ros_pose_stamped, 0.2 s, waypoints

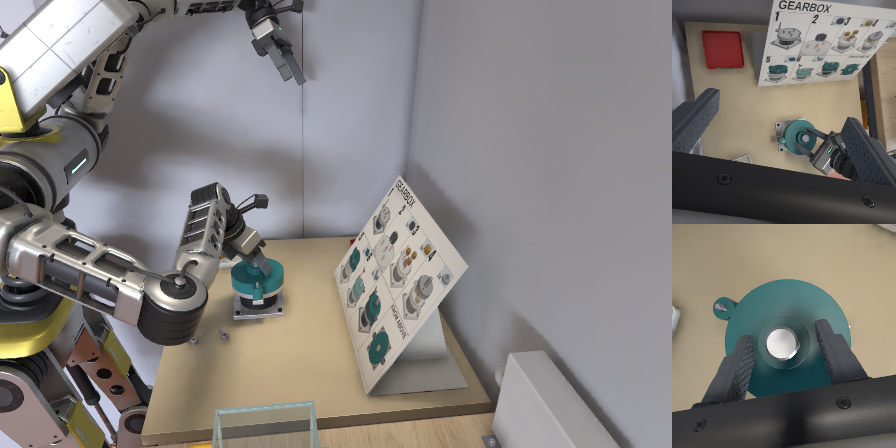R 423 43 105, 38 32 -87, 65 -76 0, 55. L 519 241 475, 45 -36 -81, -32 -92 24, 110. Base. Camera 455 -898 655, 13 89 -43, 99 -14 3
right_pose: {position: {x: 0.4228, y: 0.0428, z: 0.1048}, orientation: {x: -0.907, y: -0.334, z: -0.241, w: 0.088}}
right_gripper: {position: 0.0552}
left_pose: {position: {x: 0.5193, y: 0.2408, z: 0.4745}, orientation: {x: 0.944, y: -0.124, z: 0.260, w: 0.159}}
left_gripper: {position: 0.1100}
base: {forward: 0.0000, left: 0.0000, turn_left: 0.000}

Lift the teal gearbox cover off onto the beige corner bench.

right_pose: {position: {x: 0.4225, y: 0.0429, z: 0.1047}, orientation: {x: -0.907, y: -0.335, z: -0.240, w: 0.088}}
right_gripper: {position: 0.0328}
left_pose: {position: {x: 0.5192, y: 0.2410, z: 0.4742}, orientation: {x: 0.944, y: -0.124, z: 0.260, w: 0.159}}
base: {forward: -0.0001, left: 0.0000, turn_left: 0.000}
